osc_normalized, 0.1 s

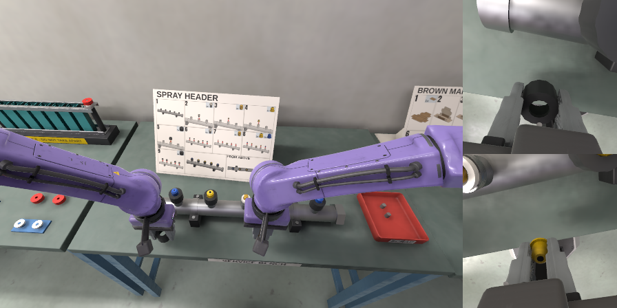R 367 -51 94, 0 1 -100, 0 -100 -1, 18. L 361 213 50, 0 0 -100, 3 -100 0, 37. Base. Head 5 46. Camera 131 6 623, 69 6 -72, 8 -100 0

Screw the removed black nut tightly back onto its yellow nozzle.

[0.043, 0.018, 0.093, 0.000, 0.000, 0.000, 1.00, 0.000, 0.006, 0.060, 0.000, -0.002, 0.109, 0.99, 0.000, 0.000, 0.000, 0.000, 0.000]
